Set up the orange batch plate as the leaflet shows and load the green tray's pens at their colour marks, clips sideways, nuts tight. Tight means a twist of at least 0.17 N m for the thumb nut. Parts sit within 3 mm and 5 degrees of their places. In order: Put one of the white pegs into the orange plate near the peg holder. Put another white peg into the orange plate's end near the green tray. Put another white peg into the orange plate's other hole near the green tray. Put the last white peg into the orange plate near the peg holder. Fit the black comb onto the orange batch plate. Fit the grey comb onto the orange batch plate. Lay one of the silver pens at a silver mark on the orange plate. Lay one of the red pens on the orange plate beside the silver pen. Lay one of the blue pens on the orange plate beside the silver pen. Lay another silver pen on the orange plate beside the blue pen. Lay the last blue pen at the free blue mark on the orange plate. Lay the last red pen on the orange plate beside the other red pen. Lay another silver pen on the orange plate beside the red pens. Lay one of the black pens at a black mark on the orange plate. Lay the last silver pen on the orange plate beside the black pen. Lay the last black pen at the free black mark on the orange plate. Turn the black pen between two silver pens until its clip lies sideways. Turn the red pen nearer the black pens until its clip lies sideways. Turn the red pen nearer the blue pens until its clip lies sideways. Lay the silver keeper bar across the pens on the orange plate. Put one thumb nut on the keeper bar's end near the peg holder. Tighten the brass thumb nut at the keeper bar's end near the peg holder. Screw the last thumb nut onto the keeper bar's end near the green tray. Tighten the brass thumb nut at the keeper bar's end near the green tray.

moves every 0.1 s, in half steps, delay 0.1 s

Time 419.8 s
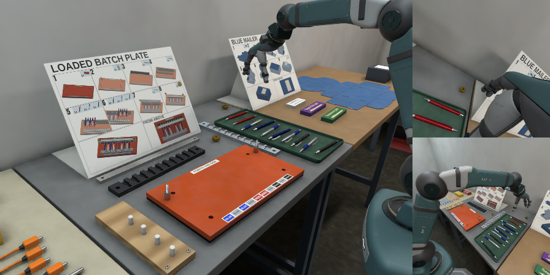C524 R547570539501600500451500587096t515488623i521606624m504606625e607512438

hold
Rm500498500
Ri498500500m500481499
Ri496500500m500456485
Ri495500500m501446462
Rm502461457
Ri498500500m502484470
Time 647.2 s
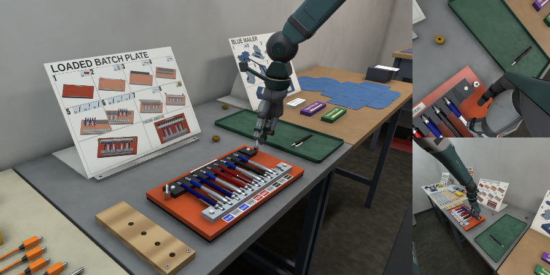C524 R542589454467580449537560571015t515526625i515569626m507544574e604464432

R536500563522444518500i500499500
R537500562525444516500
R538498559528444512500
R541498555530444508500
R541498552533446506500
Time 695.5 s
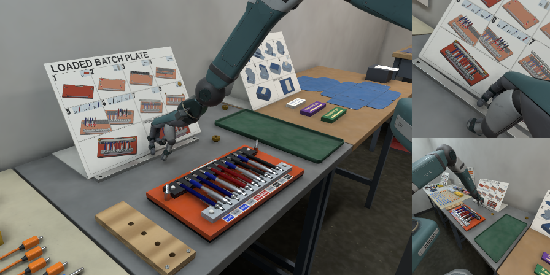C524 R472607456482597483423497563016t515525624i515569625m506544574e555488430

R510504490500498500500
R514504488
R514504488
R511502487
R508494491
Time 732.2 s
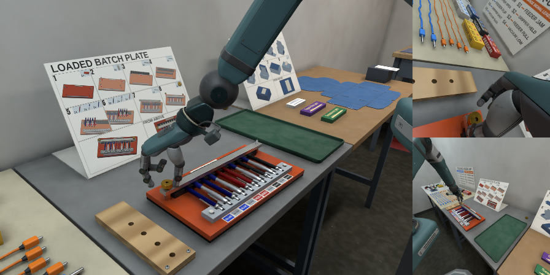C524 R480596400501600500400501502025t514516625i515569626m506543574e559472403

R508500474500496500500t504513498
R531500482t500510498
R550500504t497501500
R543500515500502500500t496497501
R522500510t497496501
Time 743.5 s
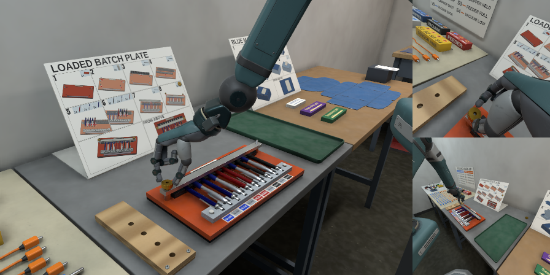C524 R483592405485595471411500547012t507529623i517566625m507546562e563467406

R493484589505510497500t506492501i498506500m500499506
R492496603508512498500t506495501m500500506
R498498609508512498500t504499501m499500506
R505498610507512496500t503500501m499499505
R508500611507512496500m500499504
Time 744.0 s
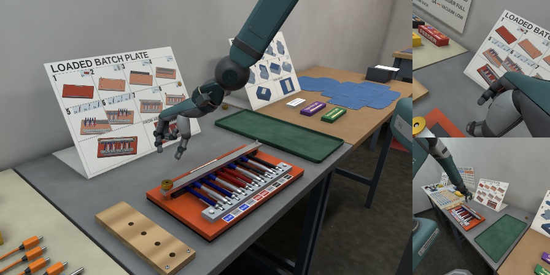C524 R482589431485596478417499555022t514521624i515572626m506544572e564467417

R511500609505512497500m500500502
R516500608505512497500
R521498610507512496500m500500501
R526500610507512496500
R529500608507512496500
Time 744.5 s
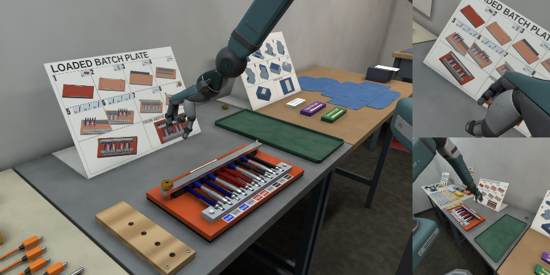C524 R486589460486598485424499564022t515521625i515572626m506544574e567469429

R534500605507512496500
R538498603507512496500
R539498602504512495500
R544500602504512495500
R549500599506510494500
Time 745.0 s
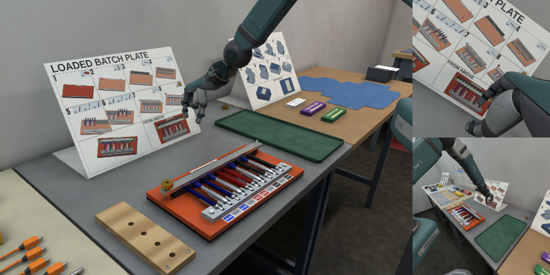C524 R496589488488599491431499572022t515521625i515572626m506543574e571472441

R553500597506510494500
R554498596504510495500
R561500594504512495500
R563500591504512495500
R566500587504510495500
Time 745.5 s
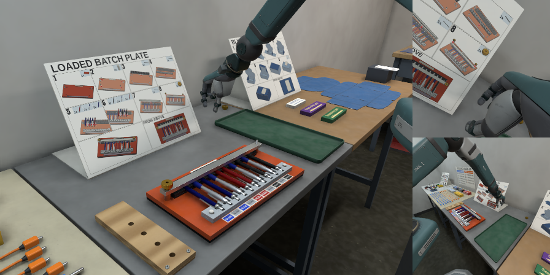C524 R511589513492600495439499579022t515521625i515572626m506543574e578474451

R567498586504510495500
R570498587503510494500
R567500586503510494500
R546500593503508494500
R522500603
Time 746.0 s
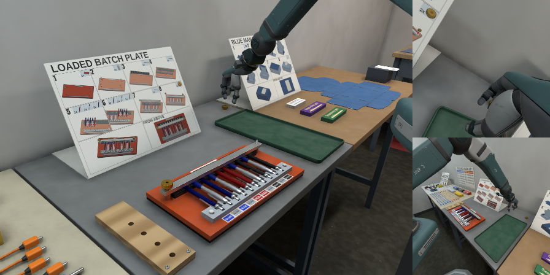C524 R526589537497600499446500584022t515521625i515572626m506543574e585479461

R500502606502504496500
R488506604502502496500
R490522591502502499500
R494540575503504501500
R502542556503504501500
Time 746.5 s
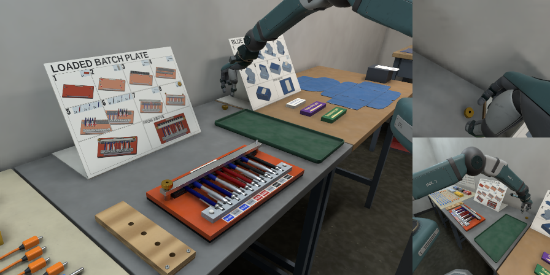C524 R525594562500600499448501586022t515521625i515572626m506543574e584501472

R506536538503504501500
R505520520
hold
hold
R500500500500500500500
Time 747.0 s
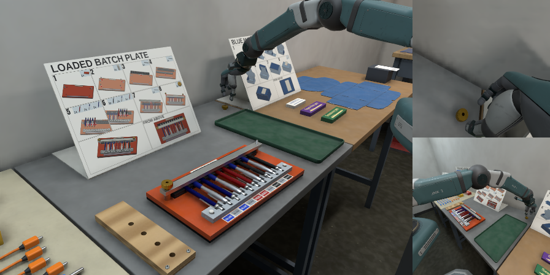C524 R526599567500600500450500586022t515521625i515572626m506543574e584510474

R500500500
hold
R499504498
R494524497
R488544495500498500500
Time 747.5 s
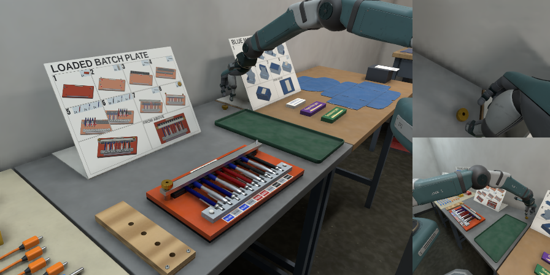C524 R525601567500600500450500586022t515521625i515572626m506543574e584512474

R489548497
R495540499
R497522499
R499508498
hold
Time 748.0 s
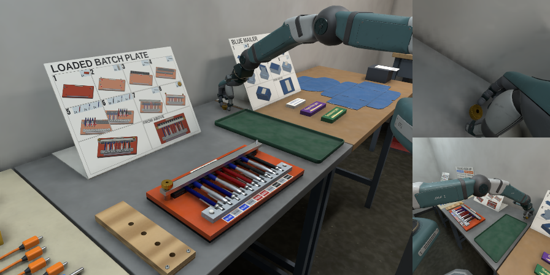C524 R524609566500600500449500586022t515521625i515572626m506543574e583520475

Rt500506500i500495500
hold
Rt500506500i500495500
Rt500506500i500494500
Rt500505500
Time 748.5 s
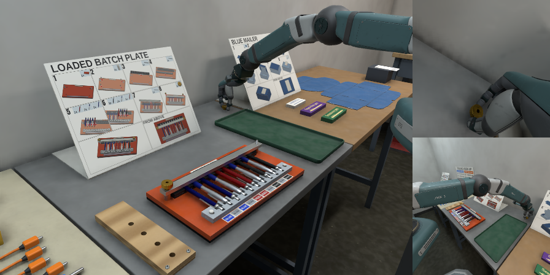C524 R524609566500600500449500586011t515528625i516566626m506543574e583519475

Rt500502500
Rt501507498i501493498m500500499
Rt501515495i502486495m500500497
Rt502520493i503480493
Ri503481493m500500497
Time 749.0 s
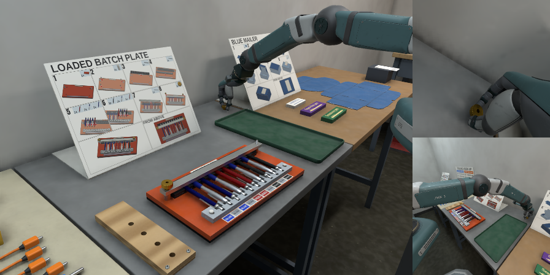C524 R524609566500600500449500586008t515531624i516564625m506544572e583519475

Rt502520493i503481493m500500497
Rm500500497
Rm500500497
R500496500
R500476500t502519494m500500497
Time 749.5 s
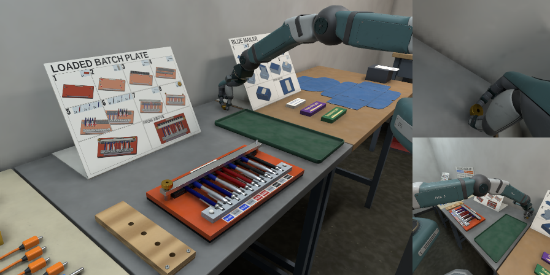C524 R524609566500600500449500586008t515531624i516564625m506544567e583519475

R500450500
R499426498m500500497
R499414489500498500500
R498436455500496500500
R496466420500494500500m500501498
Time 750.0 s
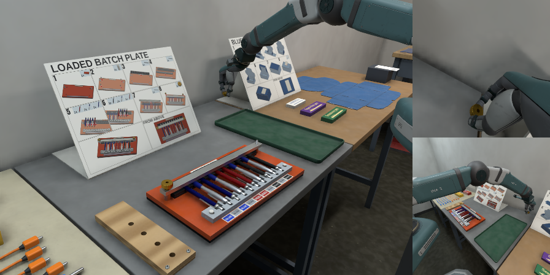C524 R524592563500600500448499585008t515531624i516564625m507544564e583501472

R496486401499492498500
R500496394499490498500
R501500393499490498500
R503500392497490499500
R508500392497492499500
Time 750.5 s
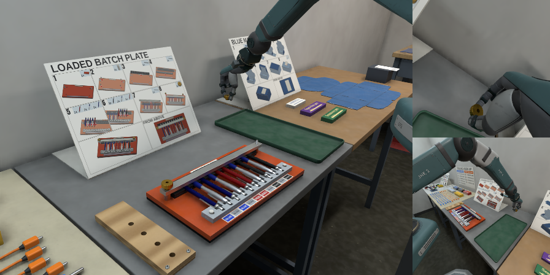C524 R524590535500600501441499580008t515531624i516564625m507545562e583479460

R511502395497492499500
R514502395499490498500
R516502394499490498500
R520500394499490498500
R523500395497490499500
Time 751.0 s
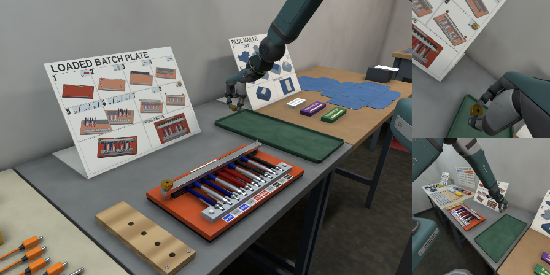C524 R529590507500600501434499575008t515531624i516564625m507545562e585466449

R527502397497492499500
R529502398498490501500
R532500399500490500500
R531500402499490498500
R524502406499488498500
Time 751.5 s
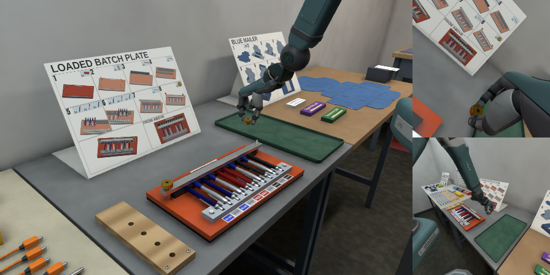C524 R539590477500600500426500567008t515531624i516564625m507545562e587457438

R515502413499488498500
R509500431499488498500
R504500447500490500500
R501502469
R499500489
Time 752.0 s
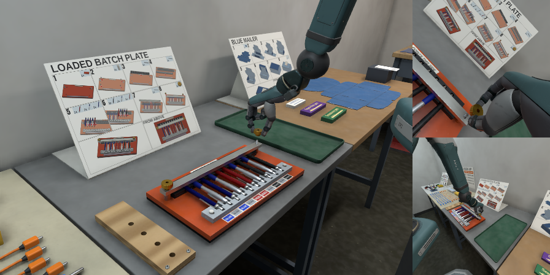C524 R541591463500600501421499561008t515531624i516564625m507545562e587454432

R499500498497500499500
hold
Rt503519493
R499502498
R499510498
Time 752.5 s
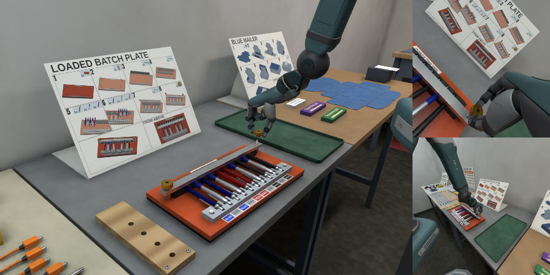C524 R541591463500600500421500561008t515531624i516564625m507545562e587454432

R500518500
R498518501
R498512501
R500510500
R500508500
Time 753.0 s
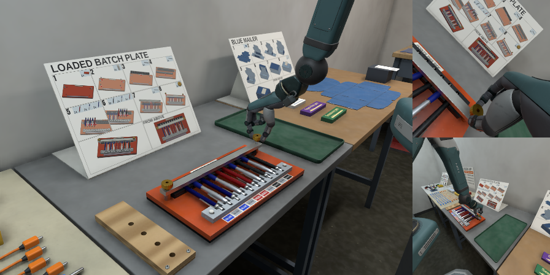C524 R541595463500600500421500561008t515531624i516564625m507545562e584457434

R500508500
R500506500
hold
hold
Rt503515496i501485496
R501502497500500500500t501505499i500495499
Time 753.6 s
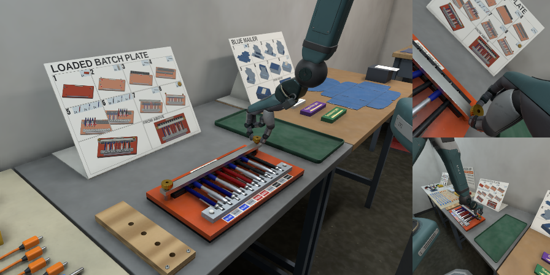C524 R541596463500600500421500561009t515531624i516564625m507545562e583458435

Rt500499500i500501500
Rt500497500i501503500
R500500500t500496500i501503500
hold
hold
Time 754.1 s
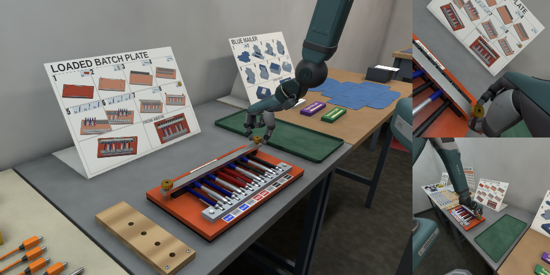C524 R541596463500600500421500561015t514527624i516568626m507545562e583458435

Rt501498500m500499505
R501500497i499501500m500499506
R504498482500496500500m500500506
R507496468500494500500m500500506
R511496482500498500500m500500505
R511498507500504500500m500499503
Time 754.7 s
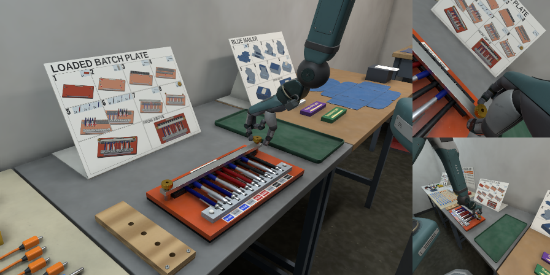C524 R542595459500600500419500559018t515525624i515573626m507544571e584457433

R515500519500506500500i500494499m500500502
R520500519500506500500i500493498
R524500509500506500500i500491498
R524500505499506498500i500489498
R515500519499506498500i501487498
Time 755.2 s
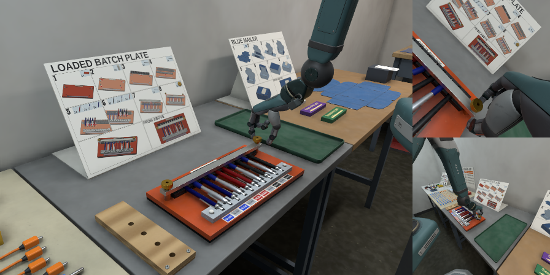C524 R545595463500600500422500563020t515525624i514576626m507544574e585457435

R502500531500506500500i502487498
R474500531500502500500i501492499
R454500520500496500500i500502501
R462500498500494500500i499506501
R479498484500494500500
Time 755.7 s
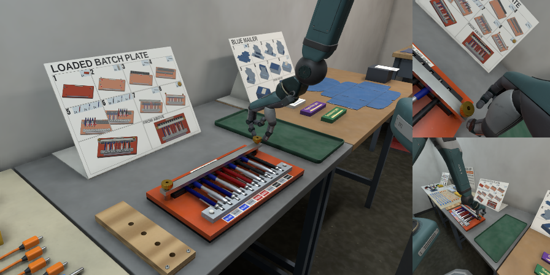C524 R540596468500600500423500564016t513523624i516565625m507544574e584458436

R485498481501494502500t504502500
R481500483501494502500t507504500
R478500490500496500500t509507500
R476500495500496500500t509510500
R486500483500494500500t506513499
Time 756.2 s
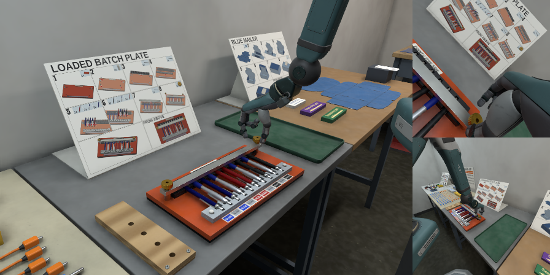C524 R536595464501600500420501559025t515516625i515569625m507544574e582459434

R501498469501494502500t502513498
R529500470501498502500t499506499
R549500481500504500500t496498500
R538500502500508500500t496496501m500500501
R519502517500508500500
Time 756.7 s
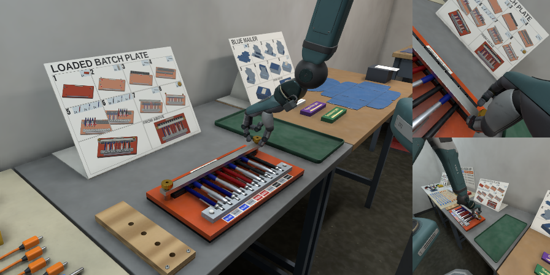C524 R541595459500600500419500559015t517527624i515570625m507544574e583457433

R516502521499506498500t499498500
R522500518499506498500
R527500510499506498500i500493500
R525502507500506500500i500491500
R515502519500506500500i501489499
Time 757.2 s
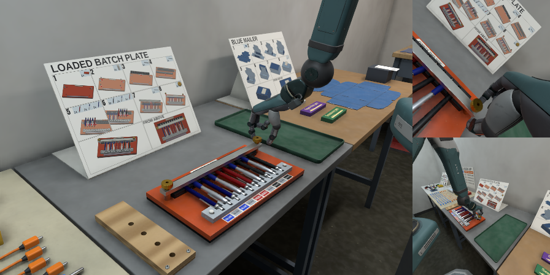C524 R545595463500600500422500563020t515525624i514576626m507544574e585457435

R500502532499506498500i502488498
R471500530500502500500
R451500519500496500500i500501500
R462500498500492500500i499504501
R482498485500494500500i499504501
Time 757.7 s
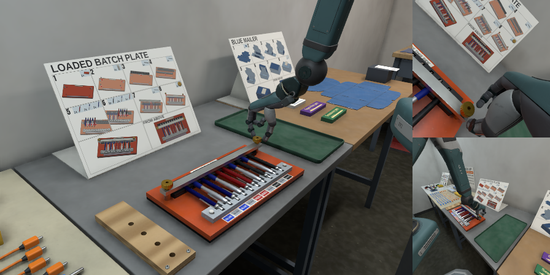C524 R540596468500600500423500564017t513522624i516566625m507544574e584459436

R486498480500494500500t504503500
R481500483500494500500t507505500
R476500491501496502500t508507500i500501500
R476500495501496502500t508510499
R486500483500494500500t505513499
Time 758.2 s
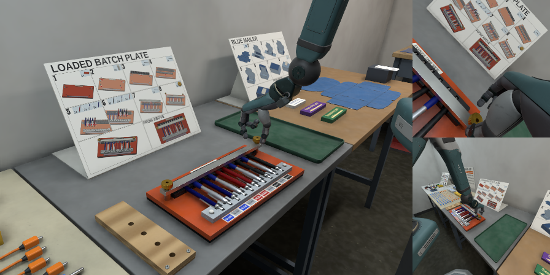C524 R536596464500600500420500559025t516516625i515569626m507544575e582459434

R501498469500494500500t502513498
R529498470501498502500t499507499
R549500481500504500500t497499500
R538502502500508500500t497496501
R518502515500508500500
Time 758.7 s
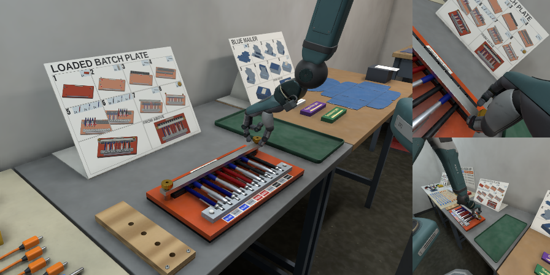C524 R541595459500600500419500559014t517528624i515570626m507544575e583457433

R515502519499506498500t499497500
R523500519499506498500i499496499
R525502511500506500500i499493499
R525502507500506500500i500490498
R515500519499506498500i501489498
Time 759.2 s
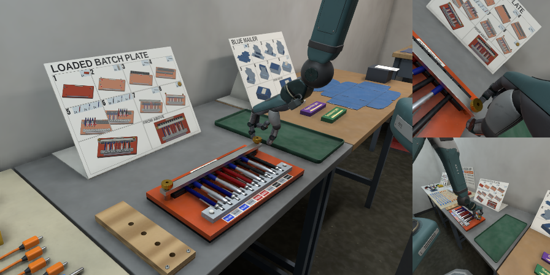C524 R546596463500600500423500564020t516524624i514575626m507544575e585457435

R500500532499506498500i501488498
R472500532500502500500i501493499
R453500518500496500500i500501501
R462500498500492500500i500504501
R481500483500492500500i500504501
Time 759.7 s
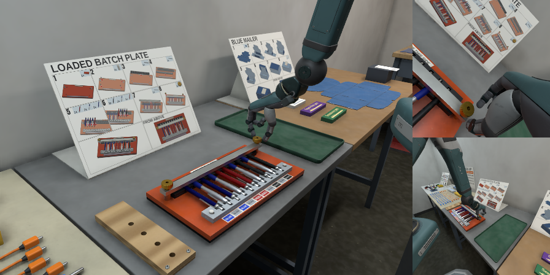C524 R540596468500600500423501564018t514522624i515566625m507544574e584459436

R485500481501494502500t503503500
R481500483501494502500t506505500
R476500491t507508500
R476498495500496500500t508510499
R487498485500496500500t506513499
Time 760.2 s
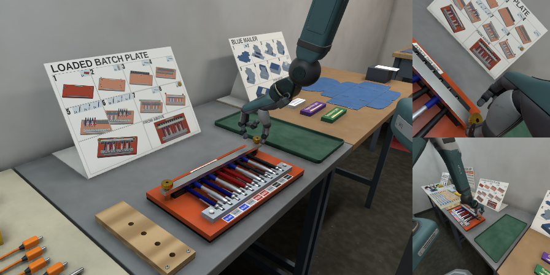C524 R536596464500600500420500559025t515516625i515569625m507544575e582459434

R501500469501494502500t502513498
R528500468501498502500t500508499
R546500480500504500500t497499500
R538500502500508500500t497496501
R521502516500506500500t497495501
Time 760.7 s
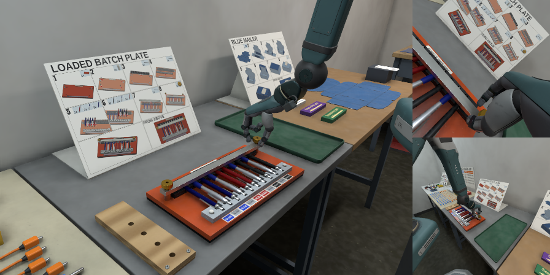C524 R541596458500600500419500559013t517528624i516569626m507544575e583457433

R516502521499506498500
R523500519499508498500i499496499
R525500511i499493499
R524502505500504500500i500491499
R515502519500506500500i500489499
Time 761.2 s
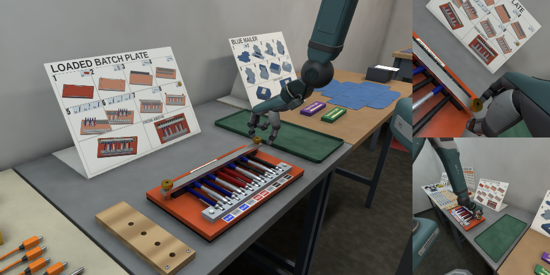C524 R545596463500600500422500563021t515524625i514576626m507544575e585457435

R504500532499508498500i501488498
R499500526
R500500512500502500500i500501500
Ri500504501
Ri500504501
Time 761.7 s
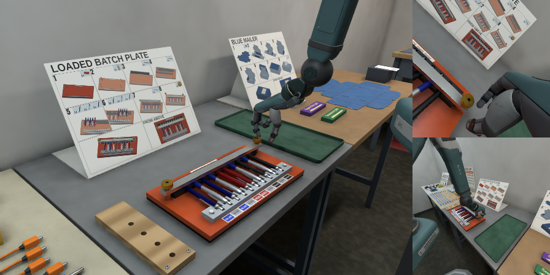C524 R546596467500600500425500566016t515524625i515566625m507544574e586458437

R497500502
R473500506500496500500
R453500506500492500500
R460500495500492500500
R479500484500494500500
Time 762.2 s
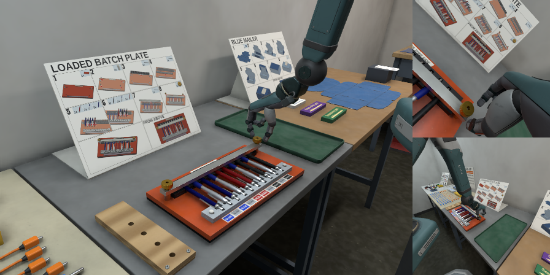C524 R540596468500600500423500563019t513523625i515569625m507544575e584459436

R485498481501494502500t504503499
R481500483501494502500t507505499
R478500490t508507499
R476498495498498501500t508511499
R487498485500496500500t506513499
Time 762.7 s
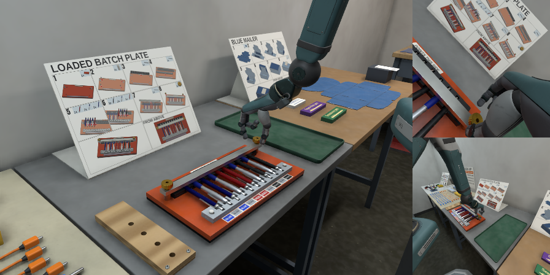C524 R535596464500600500420500559024t517517625i515569625m507544575e582459434

R501500469500494500500t502513498
R528500468t500508499
R547500482501504502500t497499500
R538500502500508500500t497496501
R521502516500506500500t497495501
